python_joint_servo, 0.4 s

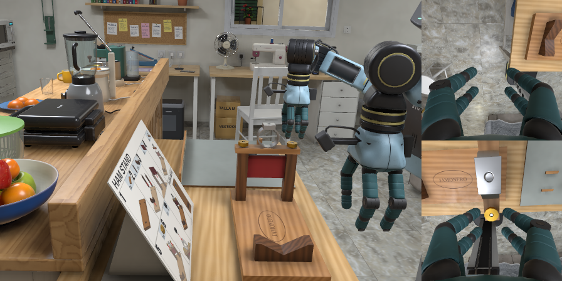R joints 112 30 -90 105 -69 95 -14, 408 -64 245, 0 0 -100, -1 -100 0, 34, tips 19 -25 131, 19 25 131, -19 25 131, -19 -25 131. L joints 128 82 -102 94 -82 115 -75, 401 468 281, 0 0 -100, 2 -100 0, 46, tips 19 31 131, 19 -31 131, -19 -31 131, -19 31 131. Torso joints 684. Base. Camera 646 1018 573, -1 -95 -32, -100 0 3
right.servo_j([1.956, 0.531, -1.575, 1.825, -1.201, 1.667, -0.250])
right.gripper.move(0.034)
right.move_thumb(0.019, -0.025, 0.131)
right.move_index(0.019, 0.025, 0.131)
right.move_middle(-0.019, 0.025, 0.131)
right.move_ring(-0.019, -0.025, 0.131)
left.servo_j([2.238, 1.430, -1.774, 1.645, -1.439, 2.013, -1.315])
left.gripper.move(0.046)
left.move_thumb(0.019, 0.031, 0.131)
left.move_index(0.019, -0.031, 0.131)
left.move_middle(-0.019, -0.031, 0.131)
left.move_ring(-0.019, 0.031, 0.131)
torso.move(0.684)
base.move(0.000, 0.000, 0.000)

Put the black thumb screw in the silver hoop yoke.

right.servo_j([1.981, 0.728, -1.565, 1.851, -1.195, 1.748, -0.493])
right.gripper.move(0.036)
right.move_thumb(0.019, -0.026, 0.131)
right.move_index(0.019, 0.026, 0.131)
right.move_middle(-0.019, 0.026, 0.131)
right.move_ring(-0.019, -0.026, 0.131)
left.servo_j([2.240, 1.425, -1.772, 1.642, -1.437, 2.017, -1.313])
torso.move(0.682)
